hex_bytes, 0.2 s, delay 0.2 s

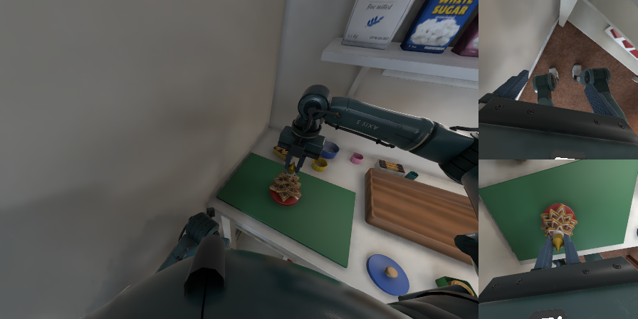R 166 378 352, -1 100 0, 87 1 -50, 22. L -84 600 163, 1 100 0, 98 -1 -21, 110. Base. Camera 1314, 0 70 71, 100 0 0

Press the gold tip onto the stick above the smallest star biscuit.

80180082A80B81480099E800800800800800800000800800800
